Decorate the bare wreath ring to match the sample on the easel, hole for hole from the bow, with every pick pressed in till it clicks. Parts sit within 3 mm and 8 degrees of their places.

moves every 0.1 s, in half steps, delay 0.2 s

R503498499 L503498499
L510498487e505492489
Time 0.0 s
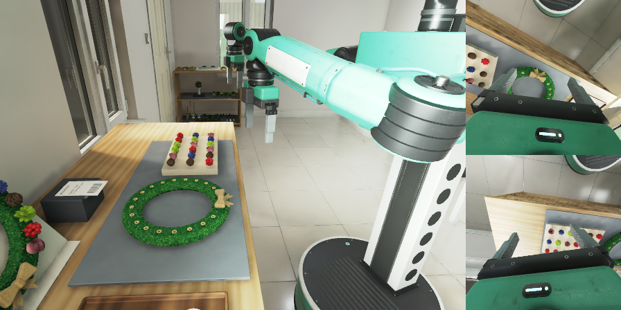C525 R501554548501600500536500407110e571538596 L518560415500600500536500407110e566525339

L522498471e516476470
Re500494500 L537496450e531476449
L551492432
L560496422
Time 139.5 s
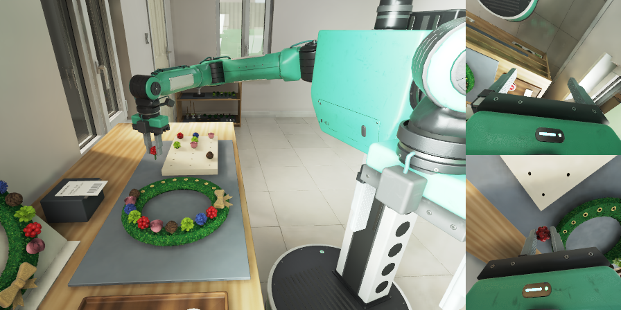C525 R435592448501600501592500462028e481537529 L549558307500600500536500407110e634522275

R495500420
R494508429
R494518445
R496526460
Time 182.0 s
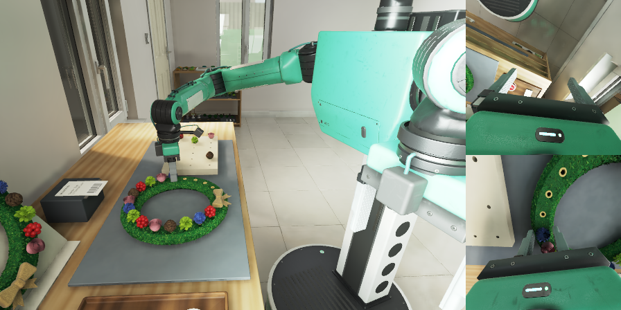C525 R452607438501600500528500404039e481547526 L549558307500600500536500407110e634522275

R504458505500502500500
R513454517500506500500
R522456532500508500500
R530468554500510500500
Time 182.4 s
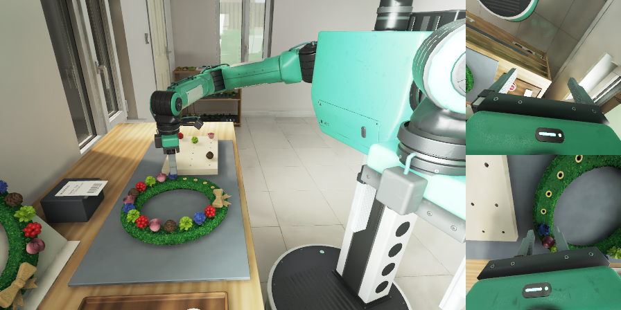C525 R452600438501600500527500404039e481544527 L549558307500600500536500407110e634522275

R539482571500512500500
R548494579500514500500
R553498579500516500500
R551502581501516498500e547482576
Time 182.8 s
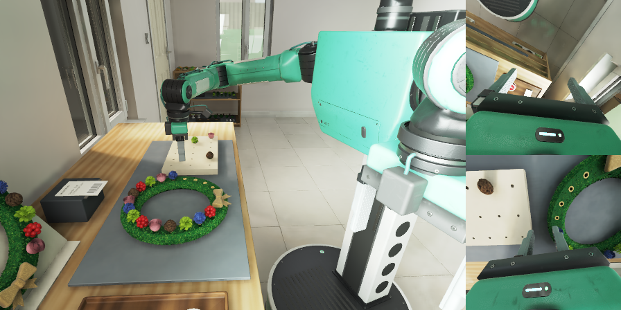C525 R459594450500600500519500402039e485541537 L549558307500600500536500407110e634522275

R550502582501514498500
R551502581500514500500
R550506575500514500500
R541520563501512498500
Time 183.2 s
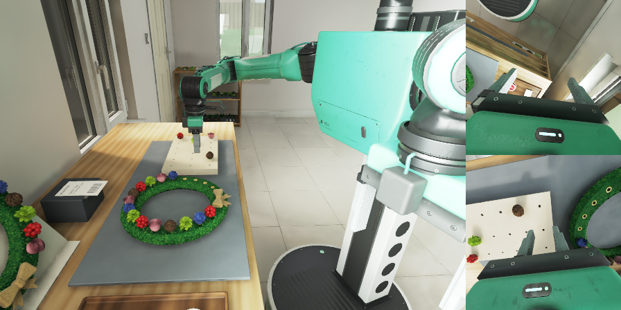C525 R470595467500600500508500400039e496538554 L549558307500600500536500407110e634523275

R529534548501510498500
R518544528500506500500
R507546511500504500500
R503540502
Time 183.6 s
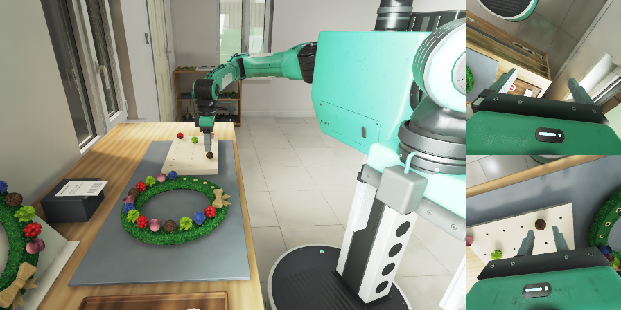C525 R478600479501600500499500400039e507536566 L549558307500600500536500407110e634523275

R502532501
R502520501
R501512503
R502506501
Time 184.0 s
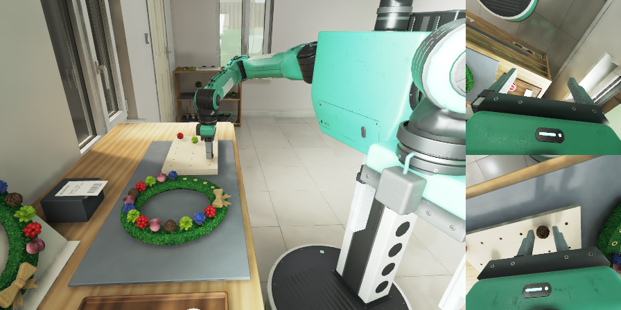C525 R478608480501600500498500400039e508538566 L549558307500600500536500407110e634523275

hold
hold
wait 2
R502498501500500500461
hold
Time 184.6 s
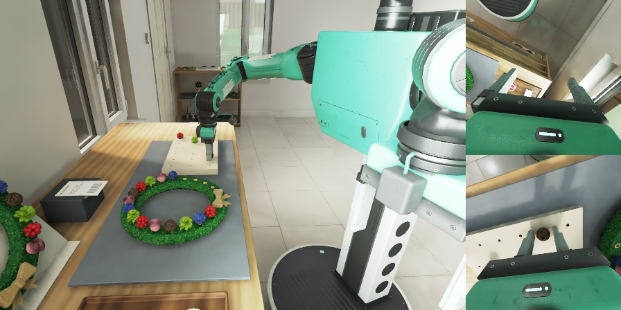C525 R478610480501600500498500400039e508538566 L549558307500600500536500407110e634523275

hold
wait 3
R502490501
R502482501
R502472501
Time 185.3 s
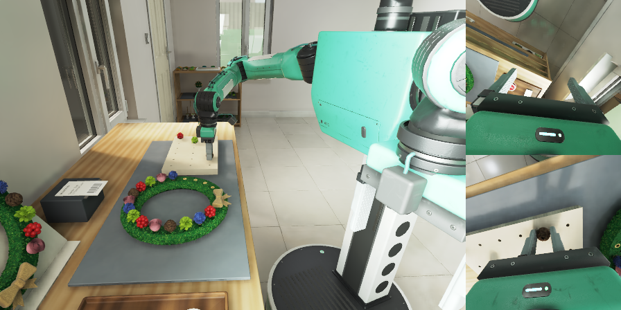C525 R478610480501600500498500400028e508538566 L549558307500600500536500407110e634523275

R503466502
R503458499
R500450496
R493448477
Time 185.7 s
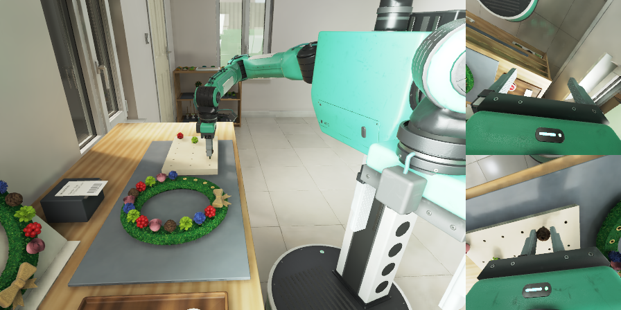C525 R478605480501600500499500400028e509537567 L549558307500600500536500407110e634523275

R485456456e460498466
R474470435
R466484421
R465492415
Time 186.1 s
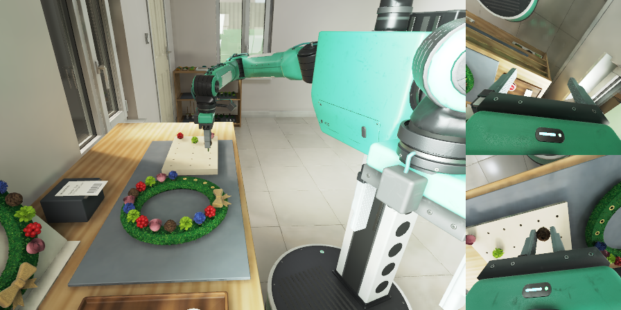C525 R477595475501600500498500400028e504536563 L549558307500600500536500407110e634522275

R465492415
R468496422
R471500428
R475506438
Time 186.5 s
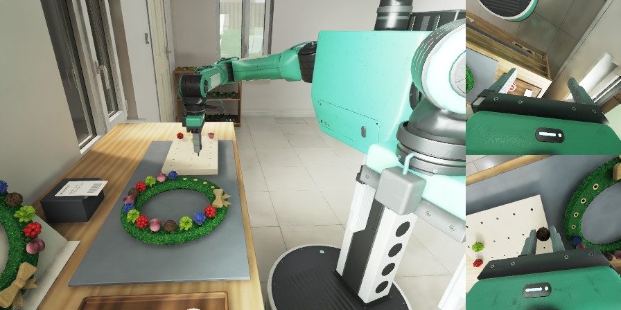C525 R469592458501600501498501400028e491539548 L549558307500600500536500407110e634522275

R478510444e472506446
R484516457
R488522469
R493526484
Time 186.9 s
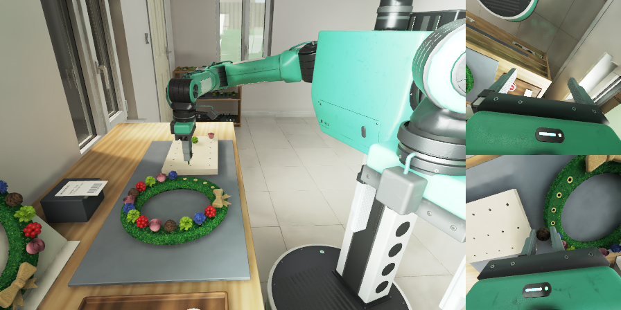C525 R463594444501600501498501400028e484542534 L549558307500600500536500407110e634522275

R496524495
R500514500
hold
hold
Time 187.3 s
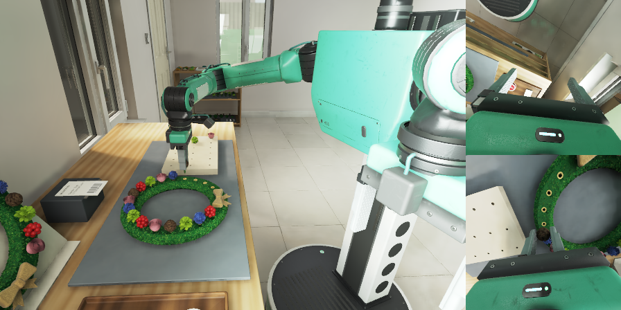C525 R461599439501600501498501400028e482544529 L549558307500600500536500407110e634522275

hold
R501498503
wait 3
R501500503
R499504502
R500508500
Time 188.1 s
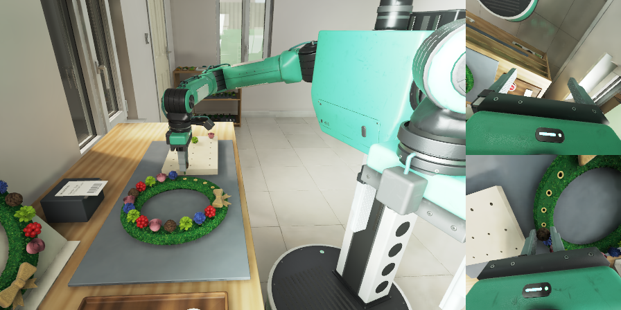C525 R461599439501600500498500400028e482544530 L549558307500600500536500407110e634522275

R500510500
R500510500
R499510502
R502510501
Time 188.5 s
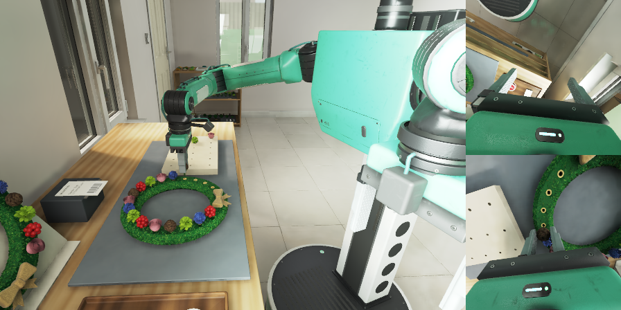C525 R461601439501600500498500400028e482545529 L549558307500600500536500407110e634522275

R503510502
R502510501
R499510502
R499510502
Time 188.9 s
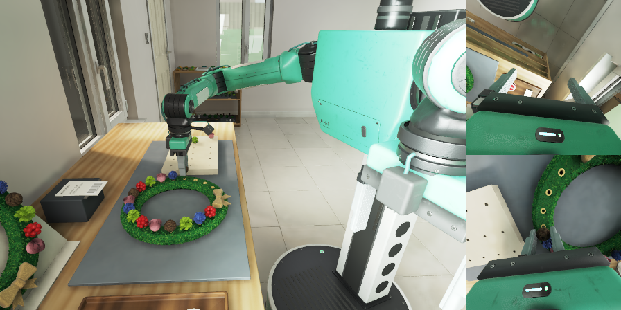C525 R461603439501600500498500400028e483546529 L549558307500600500536500407110e634522275

R501510503
R502510501
R500508500
R502508501
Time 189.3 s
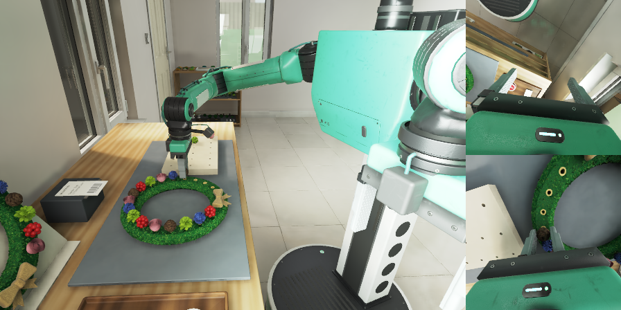C525 R461606439501600500498500400028e483548529 L549558307500600500536500407110e634522275

R502506501
R501506503
R499504502
hold
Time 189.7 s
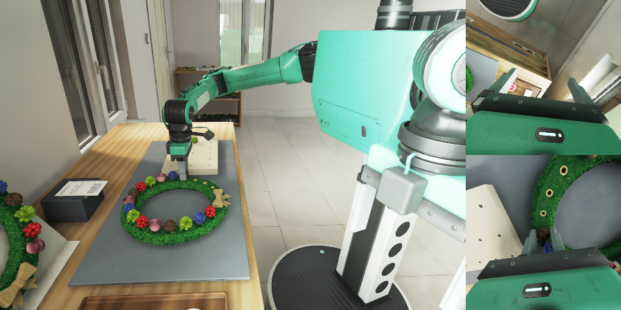C525 R461608439501600501498501400028e483548529 L549558307500600500536500407110e634522275

hold
hold
R502498501
R502494501
hold
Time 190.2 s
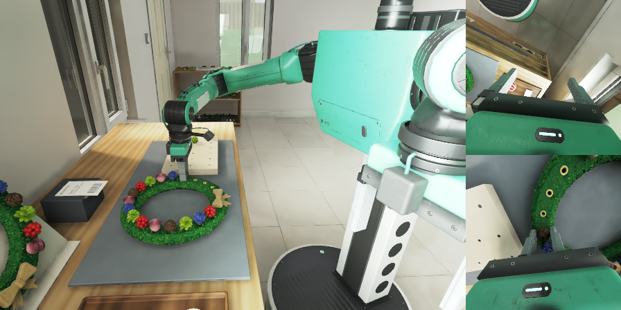C525 R461608439501600500498500400028e483548529 L549558307500600500536500407110e634522275

R502494501
hold
hold
hold
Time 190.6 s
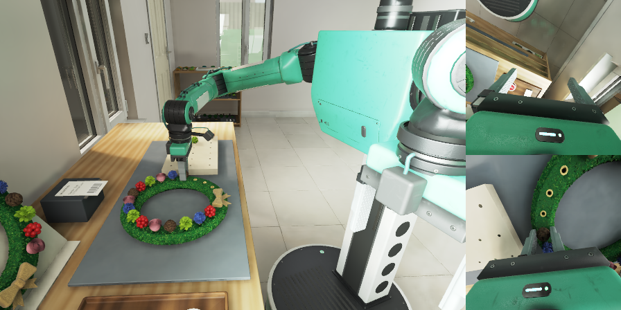C525 R461608439501600501498501400028e483548529 L549558307500600500536500407110e634522275

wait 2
R502496501497500501514
R502496501497500501511
hold
R501500503
hold
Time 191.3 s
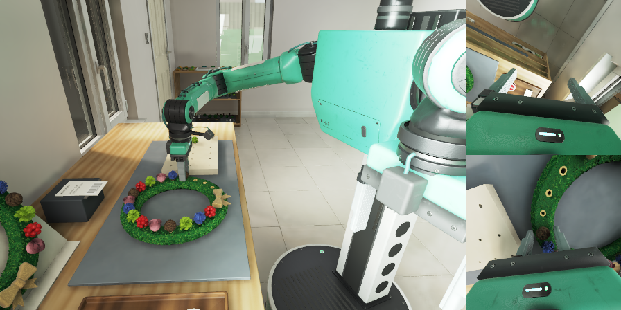C525 R461607439501600500498500400039e483548529 L549558307500600500536500407110e634522275

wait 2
R502488501
R502476501
R501462503500502500500
R500456507
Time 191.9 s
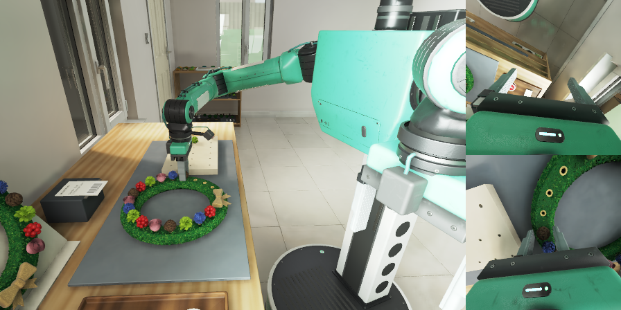C525 R461606439501600500498500400039e483547529 L549558307500600500536500407110e634522275

R500454523500504500500
R500458547500506500500e510472537
R500472573500508500500
R501484590500508500500
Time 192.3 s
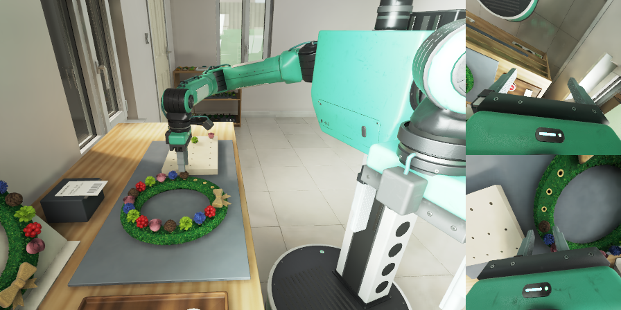C525 R460598441501600500497500400039e483545531 L549558307500600500536500407110e634522275

R500494600500510500500
R496496606500510500500
R496498610500510500500
R499500609501510498500
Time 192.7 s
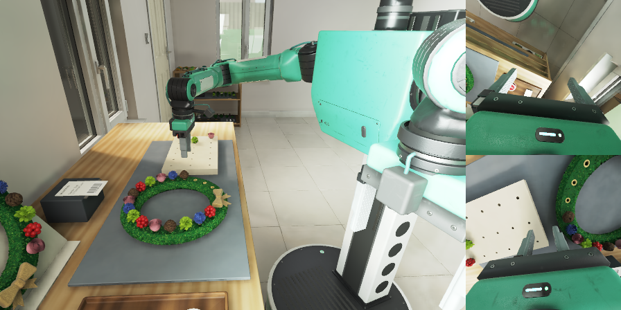C525 R460594458500600500490500400039e491540546 L549558307500600500536500407110e634522275

R499498609501512498500
R499496609500512500500
R497498608500510500500
R496498606502510501500
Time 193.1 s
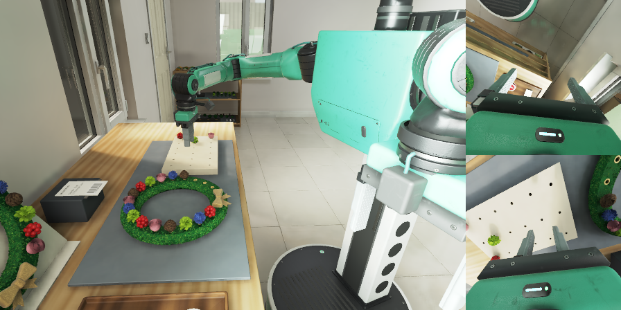C525 R459594481501600500483500401039e504536563 L549558307500600500536500407110e634522275

R497498601502510501500
R500498596500510500500
R500508584500508500500
R499522570500508500500
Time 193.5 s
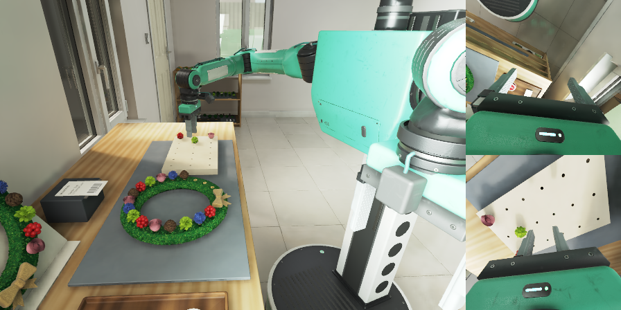C525 R459594503500600500475500403039e518530574 L549558307500600500536500407110e634522275

R502538543500506500500
R503548523500506500500
R502548508
R502540504
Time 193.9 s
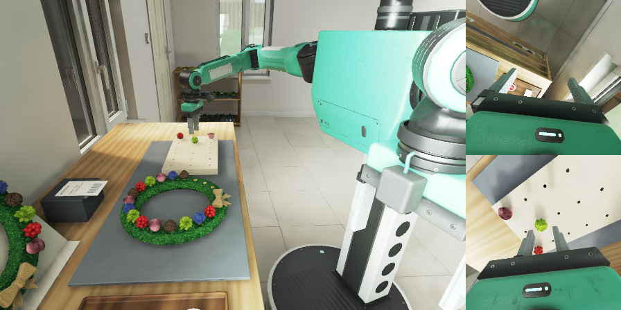C525 R458599518501600499470500405039e526526579 L549558307500600500536500407110e634522275

R502530501
R502522501
R502512501
hold
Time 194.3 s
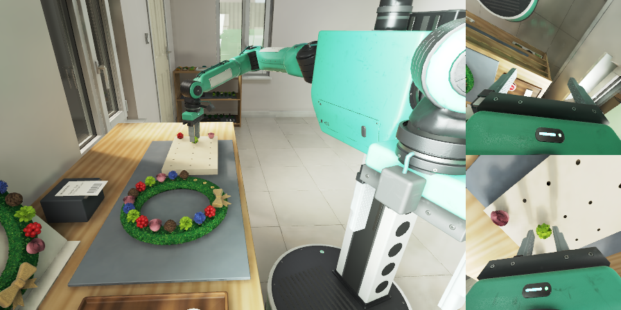C525 R459608519501600499469500405039e525528579 L549558307500600500536500407110e634522275

R501498498
hold
hold
hold
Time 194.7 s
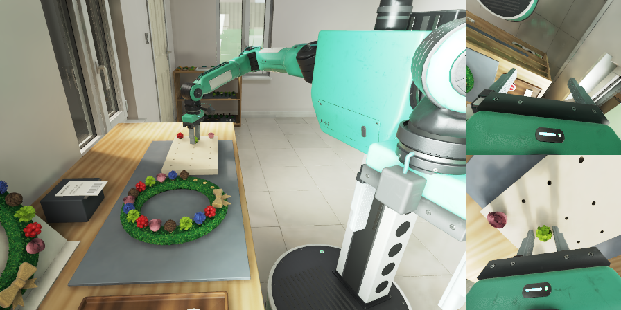C525 R458609519501600500468500405039e525528579 L549558307500600500536500407110e634522275

hold
hold
R503498499
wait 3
R501498498500500500461
hold
hold
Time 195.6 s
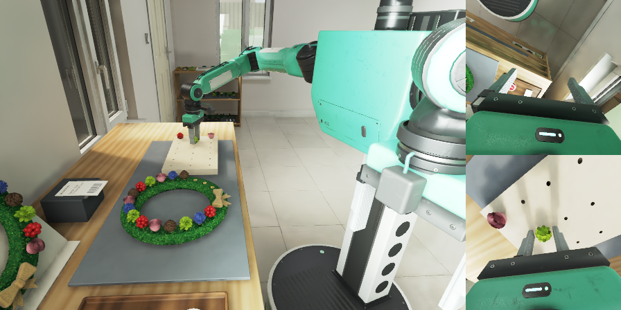C525 R459609519501600500469500405038e525528579 L549558307500600500536500407110e634522275

R502498501
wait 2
R502492501
R502482501
R502472501
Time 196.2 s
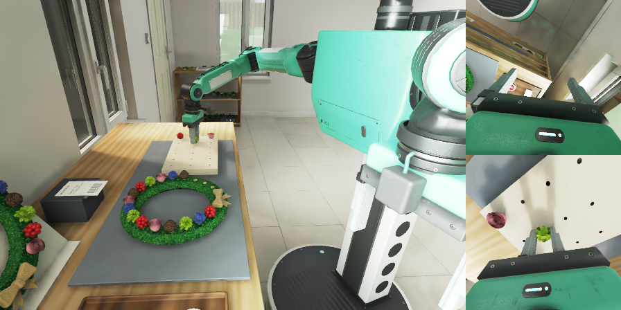C525 R458609518501600500469500405028e525528579 L549558307500600500536500407110e634522275

R503462499
R502452497
R505446489
R508446467
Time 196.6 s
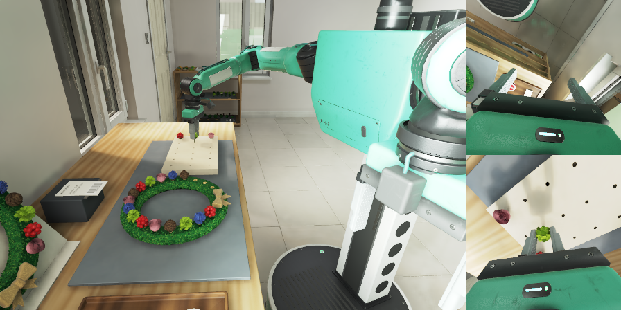C525 R458603518501600499469500405028e526527579 L549558307500600500536500407110e634522275

R511454443
R514472420e455512475
R514488408
R516496402
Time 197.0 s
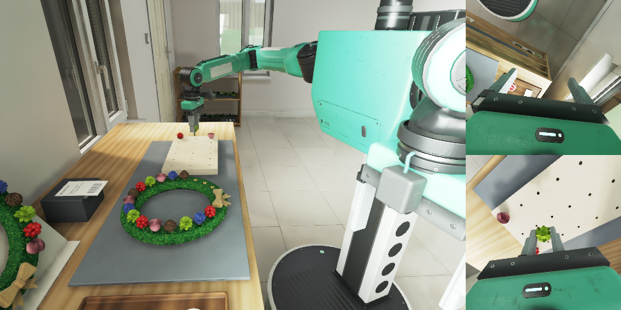C525 R460593510500600500468500405028e524527578 L549558307500600500536500407110e634522275

R516500402
R514500401
R513500398
R515500394e431524432
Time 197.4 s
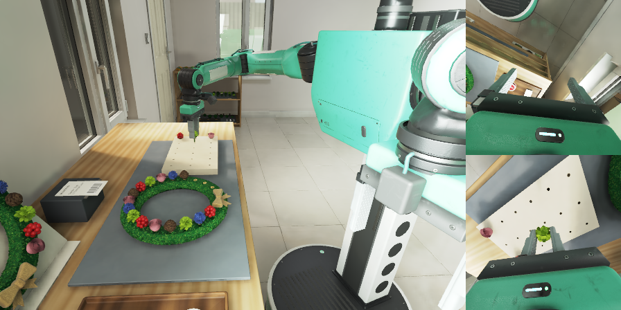C525 R463593489501600500468500405028e512532570 L549558307500600500536500407110e634522275

R517498396e433520426
R518498398e436520424
R517498403
R516498409
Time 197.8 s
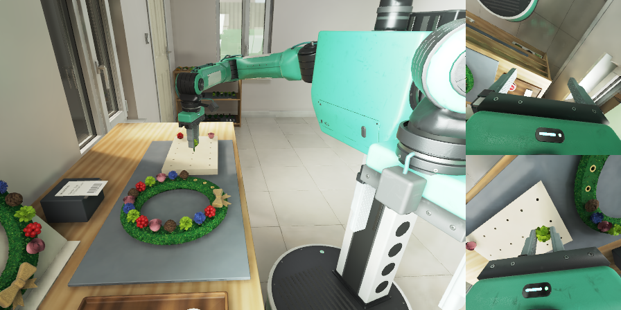C525 R466593464501600500469500405028e495538553 L549558307500600500536500407110e634523275

R516498416
R513502426
R510506434
R509516447
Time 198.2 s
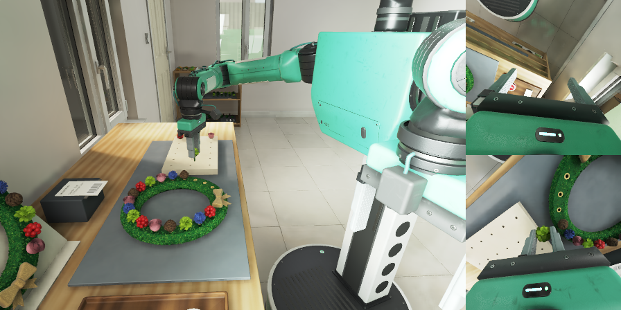C525 R468593448501600500469500405028e487541541 L549558307500600500536500407110e634523275

R508524460
R505528477
R502526492
R502516501
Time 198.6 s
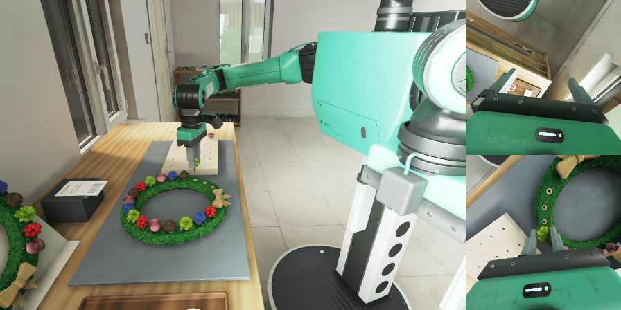C525 R470597437501600500469500405028e483545530 L549558307500600500536500407110e634523275

hold
R502498501
hold
hold
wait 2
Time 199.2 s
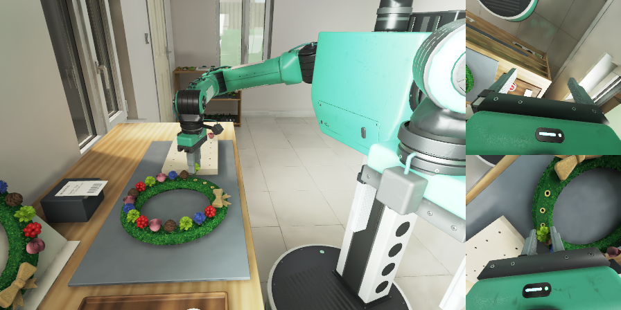C525 R470600437501600500469500405028e482547529 L549558307500600500536500407110e634523275

hold
R501498503
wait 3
R501502503
R500506504
R501508505
R502508504
R503510502
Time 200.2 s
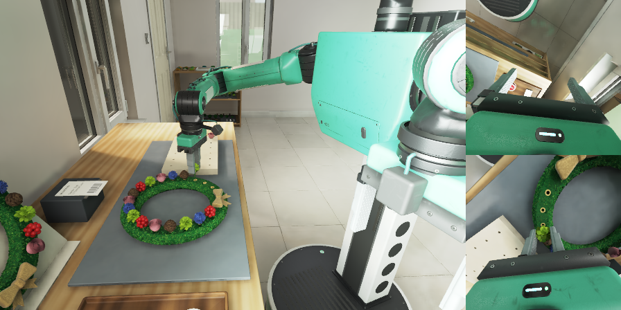C525 R470601437501600500469500405028e483547529 L549558307500600500536500407110e634523275

R502510501
R501508503
R501508503
R501508503
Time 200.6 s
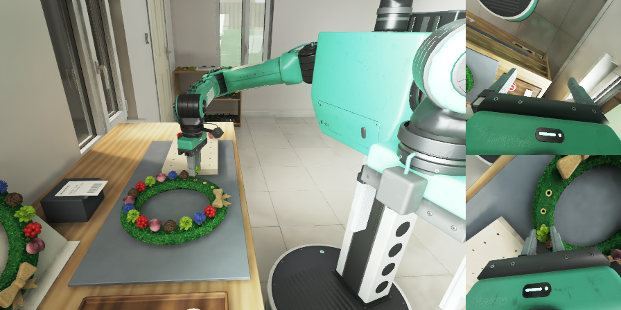C525 R470603437501600500469500405028e483548530 L549558307500600500536500407110e634523275

R501510503
R501510503
R501510503e499498497
R501510503
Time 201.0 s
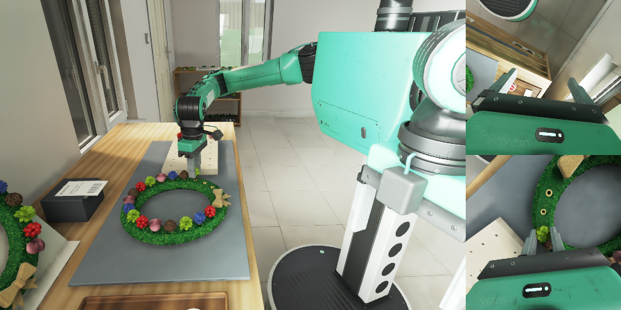C525 R470605437501600499469500405028e483549530 L549558307500600500536500407110e634523275

R501510503
R501508503
R502506504
R502506504
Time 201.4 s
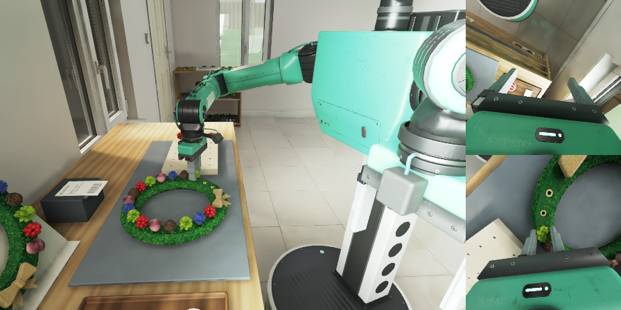C525 R470607437501600499469500405028e484549530 L549558307500600500536500407110e634522275

hold
R502504504
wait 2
R501498503
R501494503
hold
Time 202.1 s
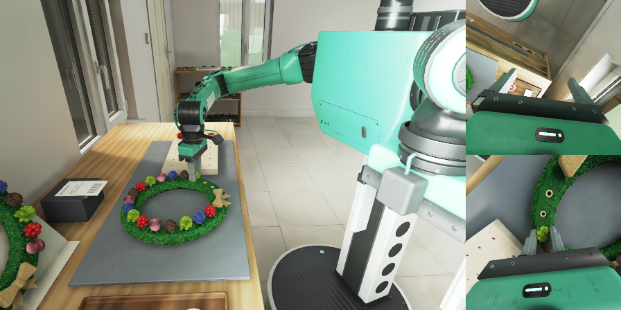C525 R470608437501600499469500405028e484549530 L549558307500600500536500407110e634522275

hold
R502494501
hold
hold
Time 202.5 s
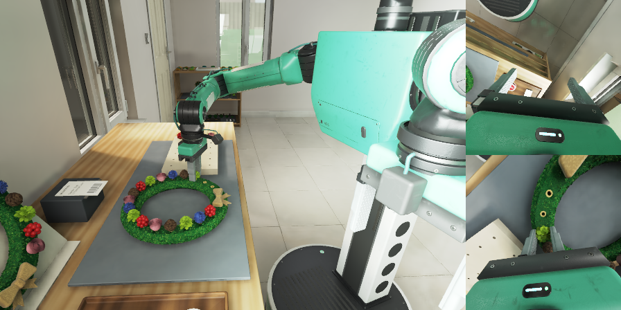C525 R470607438501600500469500405028e484549530 L549558307500600500536500407110e634523275

hold
hold
R502498501499500502514
R502498501499500502511
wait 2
